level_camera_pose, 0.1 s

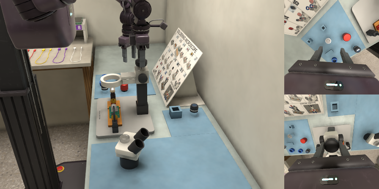R -6 400 981, 0 100 0, 13 0 -99, 47. L -70 502 1285, 0 100 0, -60 0 -80, 60. Base. Camera 655, 0 49 87, 100 1 0
R498600495500600500513500401047 L482625571500600500440500420060 B500500500

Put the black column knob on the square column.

R499600495500600500513500401028
